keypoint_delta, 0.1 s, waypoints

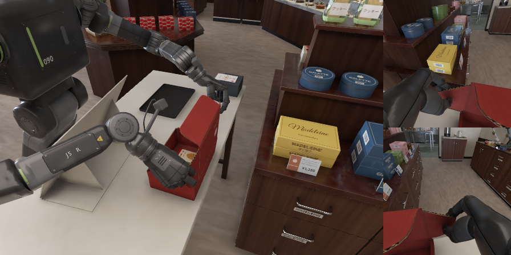R -3 496 421, 40 85 35, 67 0 -75, 0, tips 12 40 123, 24 50 126, 6 56 124, -10 42 56, -22 41 52. L 104 490 720, 11 85 -51, -98 0 -21, 0, tips 12 -40 123, 23 -51 124, 6 -55 125, -10 -42 56, -22 -42 51. Base. Camera 1470, 0 62 78, 100 -1 0

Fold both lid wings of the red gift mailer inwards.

R488501530512499490509499487t506514495i497489495m500495498r501499501l501499501 L473500483516499500514499505t507487495i500505498m500510495r500499499l501501501 B500500500
